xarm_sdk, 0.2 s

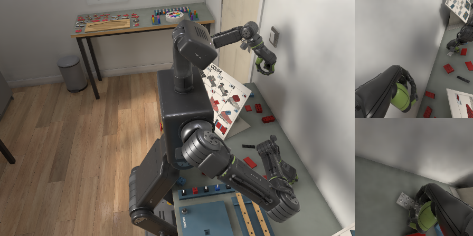R 444 -117 2, 0 0 -100, 86 -51 0, 10, tips 17 29 106, 18 65 107, 6 43 75, -10 40 66, -21 39 60. L 445 270 325, 0 -1 -100, -77 64 -1, 0, tips 17 -42 106, 19 -51 108, 7 -45 63, -10 -42 57, -21 -42 52. Base. Camera -71 -759 1061, 6 73 -68, 99 -13 -5
right.set_servo_cartesian([444.2, -117.3, 1.7, 179.7, 0.0, 59.6])
right.set_gripper_position(89)
right.move_thumb(17.3, 29.0, 106.3)
right.move_index(17.6, 64.8, 107.2)
right.move_middle(6.3, 43.3, 74.5)
right.move_ring(-9.9, 40.2, 65.9)
right.move_little(-21.5, 39.3, 59.8)
left.set_servo_cartesian([445.0, 269.8, 324.5, -179.6, -0.1, -130.0])
left.set_gripper_position(0)
left.move_thumb(17.3, -42.0, 106.4)
left.move_index(19.5, -50.9, 107.6)
left.move_middle(6.8, -44.6, 63.3)
left.move_ring(-9.7, -42.3, 57.0)
left.move_little(-21.5, -41.5, 51.5)
base.move(0.0, 0.0, 0.0)

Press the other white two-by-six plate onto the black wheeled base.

right.set_servo_cartesian([443.4, -117.0, 0.5, 179.9, 0.1, 59.7])
right.set_gripper_position(32)
right.move_thumb(17.3, 34.0, 106.3)
right.move_index(17.6, 60.8, 108.2)
right.move_middle(6.2, 43.7, 74.4)
right.move_little(-21.6, 38.6, 60.0)
left.set_servo_cartesian([445.3, 269.7, 324.3, -179.7, -0.1, -130.0])
left.move_thumb(21.2, -62.0, 91.4)
left.move_index(23.4, -32.0, 92.6)
left.move_middle(6.8, -44.6, 63.2)
left.move_ring(-9.8, -42.3, 57.0)
left.move_little(-21.9, -41.5, 51.9)
base.move(0.1, 0.0, 0.0)
